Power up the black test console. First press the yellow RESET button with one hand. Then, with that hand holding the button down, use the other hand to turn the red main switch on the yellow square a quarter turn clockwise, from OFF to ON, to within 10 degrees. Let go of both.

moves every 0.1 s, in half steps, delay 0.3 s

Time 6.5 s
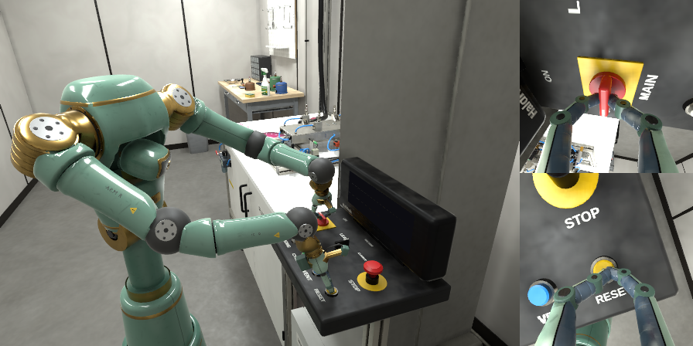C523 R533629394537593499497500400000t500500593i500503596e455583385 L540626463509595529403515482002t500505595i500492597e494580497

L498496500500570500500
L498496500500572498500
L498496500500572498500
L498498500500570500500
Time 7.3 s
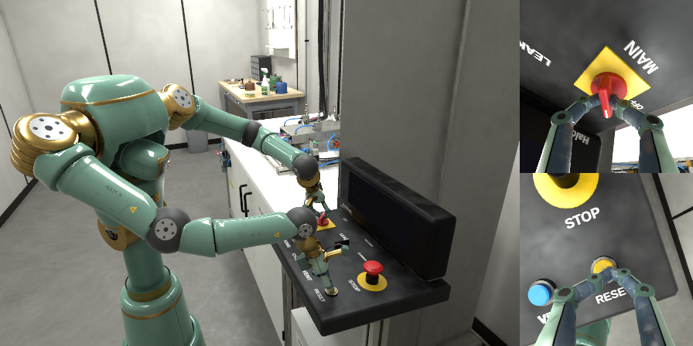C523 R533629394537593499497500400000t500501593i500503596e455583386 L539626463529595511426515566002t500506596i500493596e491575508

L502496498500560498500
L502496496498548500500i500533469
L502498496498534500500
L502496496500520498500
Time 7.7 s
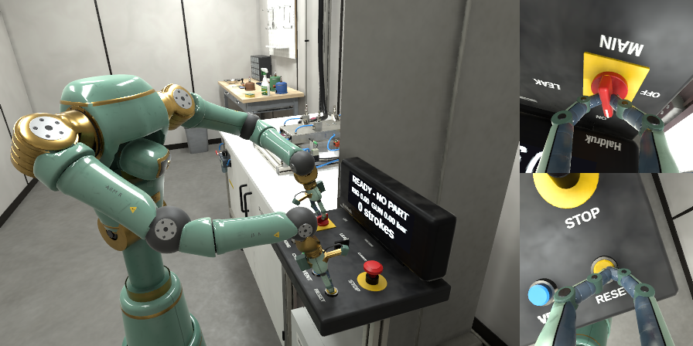C523 R533629394537593499497500400000t500501593i500503596e455583386 L539626464531595495467515593003t500507596i500493596e489570513

hold
hold
R496494500t500519485i500466465 Lt500479486i500528478
R494476500t500507498i500476484 L502490494t500492497i500511495
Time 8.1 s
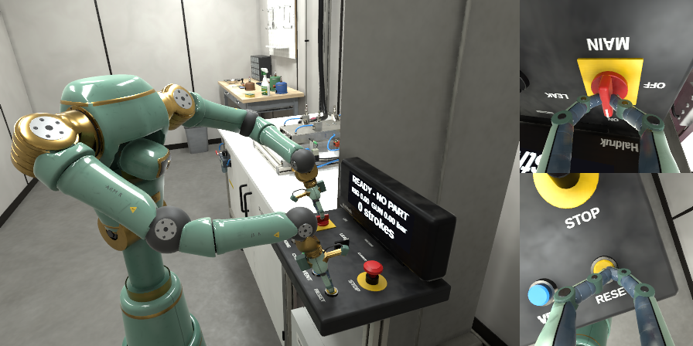C523 R533629394537593499497500400000t500501593i500503596e455583385 L539626464529595489488515598003t500507596i500493596e489568515

R492456497t500475508i500508503 L500476494t500501500i500499500
R486440499t500454505i500543501 L498460496t500502500i500497500
R478434500t500457501i500546499e494496473 L488440499t500502499i500494500
R472434502t500472495 L480426502t500515500i500483501
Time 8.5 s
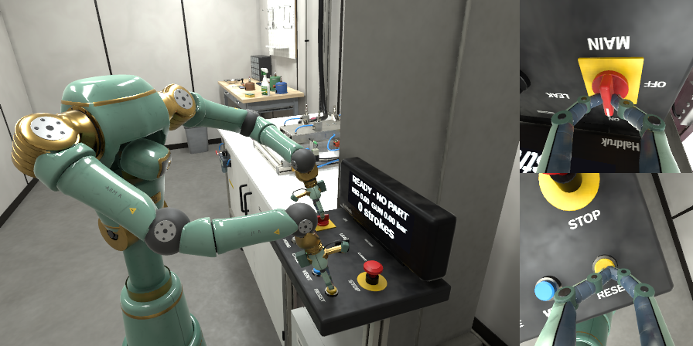C523 R533626394537593499497500400000t500499594i500503597e454583385 L540625464529595489488515598005t500509597i500493596e489568515

R468440501t500489496 L470422504t500527500i500473500
R470450502 L466426503t500532500i500465500
R474464500 L466442503t500526499i500472499
R480476498 L472460502i500483499
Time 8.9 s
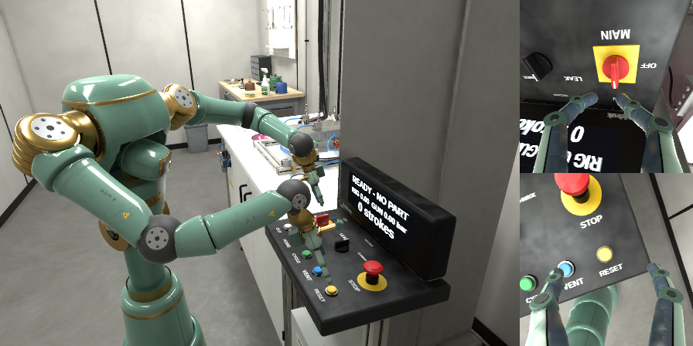C523 R528611394537593499497500400083t500452597i500547598e452583378 L537609463530595489488515598034t500524597i500479597e488560520

R488488499i500501500 L482480501
R494496500
hold
hold
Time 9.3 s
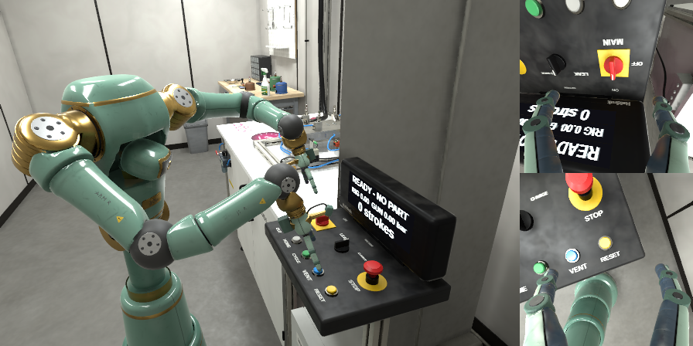C523 R524605395537593499497500400083t500450596i500549597e451584376 L531601464529595489488515598083t500549596i500451597e486554523

hold
hold
hold
hold
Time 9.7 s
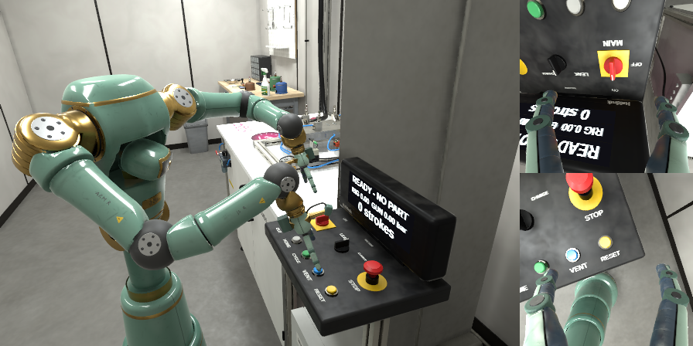C523 R524605395537593499497500400083t500450596i500550597e450584376 L531601464529595489488515598083t500550596i500451597e486554523

hold
hold
hold
hold
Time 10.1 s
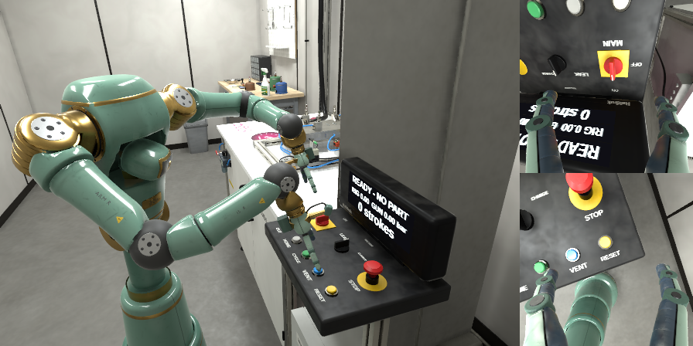C523 R524605395537593499497500400083t500450596i500549597e450584376 L531601464529595489488515598083t500550596i500451597e486554523

done
